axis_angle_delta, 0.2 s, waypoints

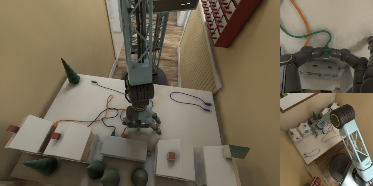R 716 -258 29, 14 -3 -99, 27 96 1, 9, tips 0 -18 158, 30 103 172, 0 15 160, -30 103 172. Base. Camera 923 -321 676, -52 15 -84, 24 97 2

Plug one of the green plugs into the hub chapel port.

position: 0.0 0.0 0.0; rotation: -0.15 -0.40 -0.90 0.1; gripper: 0.0; thumb: 0.0 1.2 -0.7; index: 0.0 -0.4 0.2; middle: 0.0 -1.8 -1.0; ring: 0.0 -0.3 0.2
